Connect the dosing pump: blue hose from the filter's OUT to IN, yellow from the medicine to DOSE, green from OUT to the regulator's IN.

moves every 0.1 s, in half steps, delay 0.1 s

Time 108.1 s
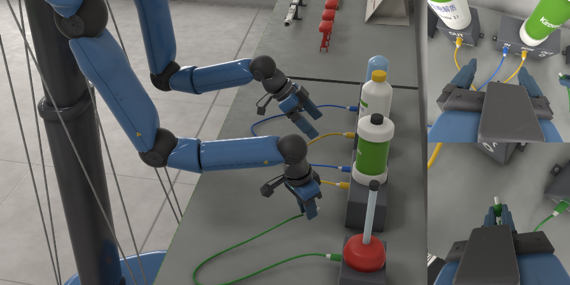C534 R555762547524596512546500411016e461708549 L568738613566573484476500403094e458714655

R506498508500510500500
R511496519500522500500
R514496529500530500500
R516496534500534500500
R517494536500536500500
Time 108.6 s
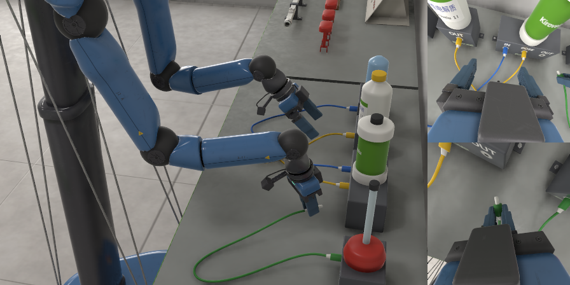C534 R557761551526596509532500405016e462708551 L568738613566573484476500403094e458714655

R517494536500536500500
R515494535500536500500
R515496535500538500500
R516496534502538499500
R520500533502536499500
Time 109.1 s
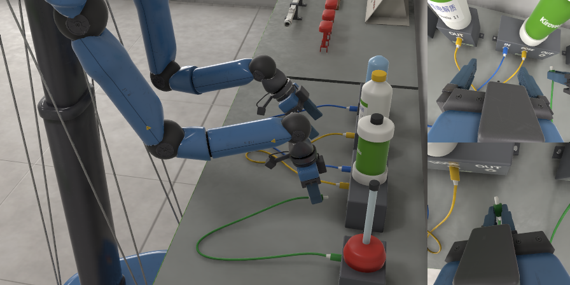C534 R561760561527596499497500400016e465706556 L568738613566573484476500403094e458714655

R526522523500528500500
R534540511500518500500
R523534502500508500500
R511516499
hold
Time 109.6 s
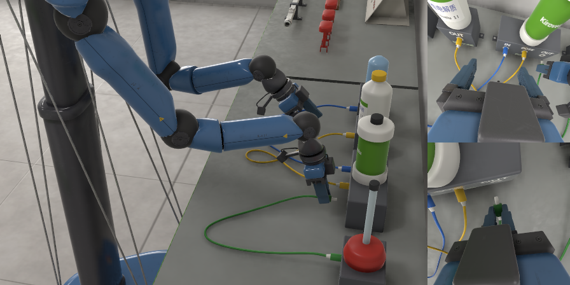C534 R568766566526596493475500403016e474701559 L568738613566573484476500403094e458714655

hold
hold
R500500500
R502502499500502500500
R510502493
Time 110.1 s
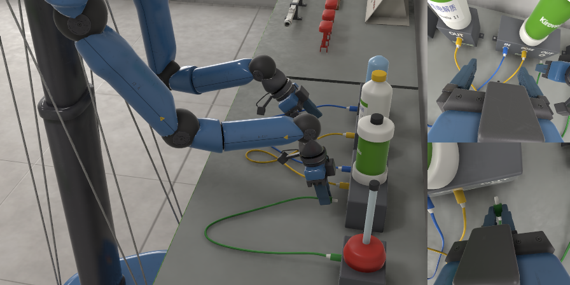C534 R568767566526596493475500403016e474701559 L568738613566573484476500403094e458714655

R519504489
R523502487
R522500490
R521498492
R518498496
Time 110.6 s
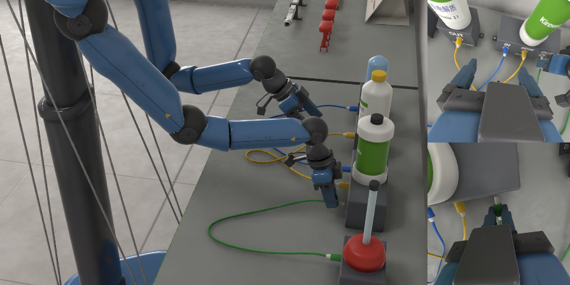C534 R573768563526596493475500403016e479698559 L568738613566573484476500403094e458714655

R518498496
R520500495
R523500493
R526500494
R523500493
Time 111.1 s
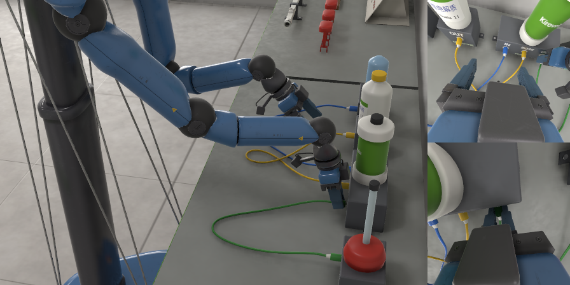C534 R577768562525596493475500403016e485693559 L567737613566573484476500403094e458714655

hold
R510500498
R504500498
R498500501
R494500501
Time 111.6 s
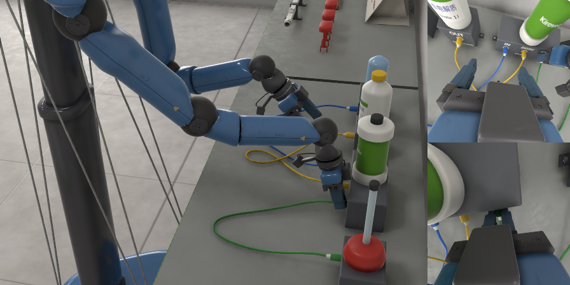C534 R578768562526596493475500403016e485693559 L567738613566573484476500403094e458714655

hold
hold
R495500503500500500515
R495500503500500500514
hold
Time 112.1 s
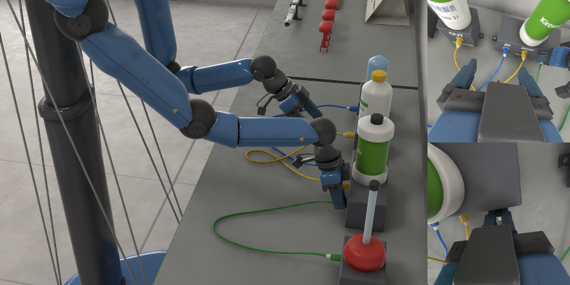C534 R578768562527596493475500403016e484694559 L568738613566573484476500403094e458714655

R494500501
hold
hold
R498496501
R495478503
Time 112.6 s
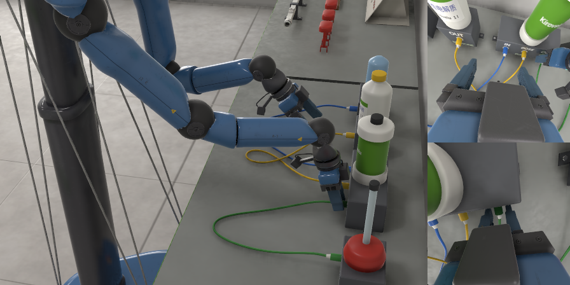C534 R577768562527596493475500403030e483695559 L567738613566573484476500403094e458714655

R486458504
R475444508
R461436512500500500540
R445440515500500500540
R433448517499500503540
